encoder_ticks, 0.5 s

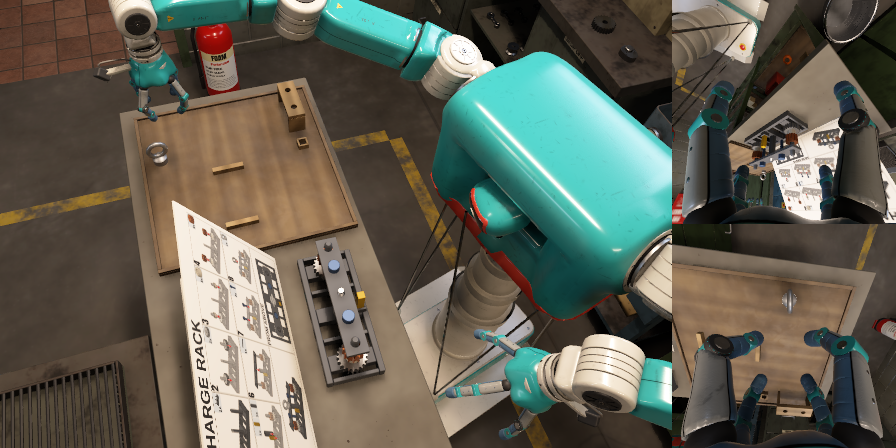R joints 99 68 -92 40 -72 98 -45, 549 -549 187, -1 0 -100, -80 -60 0, 62, tips 0 -38 123, 37 0 123, 0 37 123, -37 0 123. L joints 133 93 -113 135 -61 56 130, 351 231 189, 18 -36 -92, 33 90 -28, 126, tips 0 73 123, 73 0 123, 0 -73 123, -73 0 123. Torso joints 381. Camera 699 290 1005, -31 -43 -85, -85 53 3
3171,2825,1001,2506,1225,3159,1534,62,0,-38,123,37,0,123,0,37,123,-37,0,123,3559,3102,762,3579,1354,2690,3524,126,0,73,123,73,0,123,0,-73,123,-73,0,123,381

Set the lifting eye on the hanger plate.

3168,2855,1067,2547,1182,3177,1556,62,0,-37,123,37,0,123,0,38,123,-37,0,123,3632,3118,816,3536,1435,2786,3516,126,0,73,123,73,0,123,0,-73,123,-73,0,123,331
